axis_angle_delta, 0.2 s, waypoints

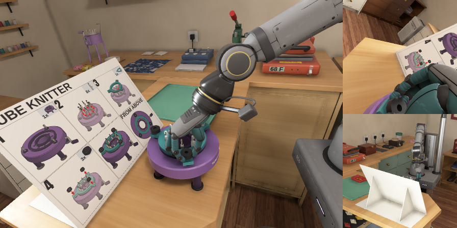R 481 132 121, 0 -1 -100, 92 39 0, 18, tips 12 24 104, 19 53 105, 4 56 105. Base. Camera 419 448 425, 23 -82 -52, -97 -20 -11

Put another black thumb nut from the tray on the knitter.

position: 0.1 0.1 -0.1; rotation: 0.00 0.00 -1.00 20.0; gripper: 0.3; thumb: 0.4 1.9 -0.7; index: -0.2 -1.2 -0.4; middle: 0.0 -0.9 -0.3
base: 0.0 0.0 0.0
